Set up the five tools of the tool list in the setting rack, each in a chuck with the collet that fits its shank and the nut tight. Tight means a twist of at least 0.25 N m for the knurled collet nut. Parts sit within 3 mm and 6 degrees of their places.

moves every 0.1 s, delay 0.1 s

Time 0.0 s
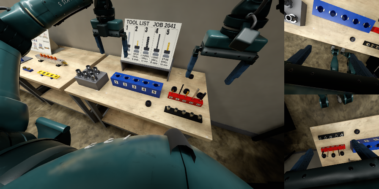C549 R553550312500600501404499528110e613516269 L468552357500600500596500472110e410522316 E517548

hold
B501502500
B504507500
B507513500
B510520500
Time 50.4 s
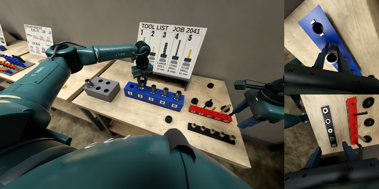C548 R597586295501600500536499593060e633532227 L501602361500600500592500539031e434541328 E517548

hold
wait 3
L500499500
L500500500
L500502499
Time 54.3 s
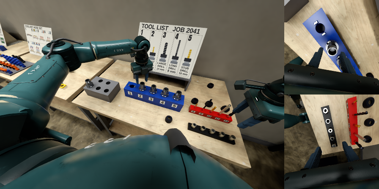C548 R597586295501600500536499593060e633532227 L499592362500600500592500539048e432537328 E517548

L464488503
L457496504
L457499504
L456500505
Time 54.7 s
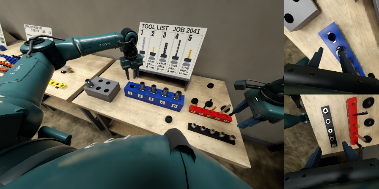C548 R598586295501600500536499593060e633532227 L482588363500600500592500539048e419536324 E517548

L455500505
L455500506
L456500505
L457501504
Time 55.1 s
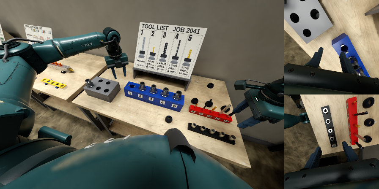C548 R597586295501600500536499593060e633532227 L465588366500600500592500539048e409536319 E517548

L457501504
L456500504
L455500504
L454501503
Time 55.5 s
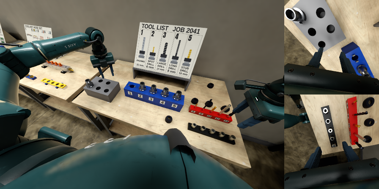C548 R597586295501600500536499593060e633532227 L444589368500600500592500539048e396537310 E517548

L455501503e483497484
L456500503
L457499503
L456502504
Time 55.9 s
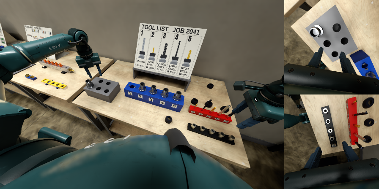C548 R594590298501600500535499594060e631535230 L421592370500600500592500540048e386539304 E517548

L458507504
L470519502
L484530500
L494531499
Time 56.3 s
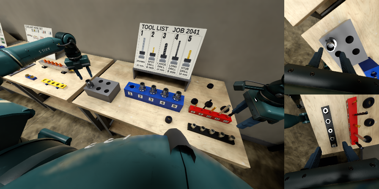C548 R597587295501600500536499593060e633533227 L412597370500600500592500539048e386539300 E517548

L498526500
L499518500
L500512501
L500506501
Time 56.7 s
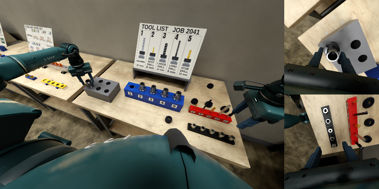C548 R597587295501600500536499593060e633533227 L411606370500600500592500539048e386541300 E517548

hold
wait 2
L501499500500500500460
L500500500500500500460
L500500500500500500460
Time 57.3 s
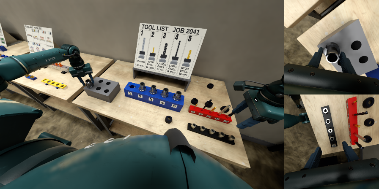C548 R597587295501600500536499593060e633533227 L411606370500600500592500539041e387541300 E517548

L500500500500500500464
hold
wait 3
L500496499
L500492499
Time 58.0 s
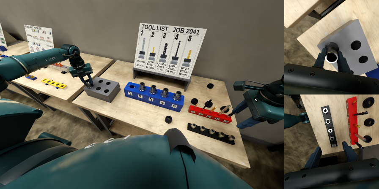C548 R597587295501600500536499593060e633533227 L411606370500600500592500539031e387541300 E517548

L499485500
L500479500
L500473500
L501468500
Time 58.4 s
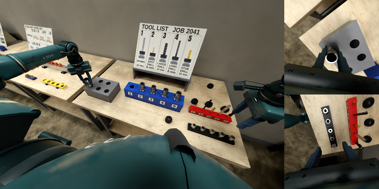C548 R597587295501600500536499593060e633533227 L411601370500600500592500539031e386540300 E517548

L501462500
L502460500
L511461500
L522466500e507489509
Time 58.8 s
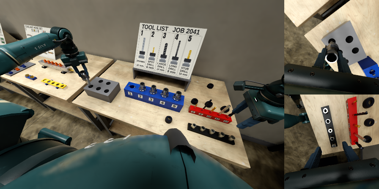C548 R597587295501600500536499593060e633533227 L411586370500600500592500539031e386537300 E517548

Re500503500 L534478500
L542492500e513496514
L546499499
L546497499
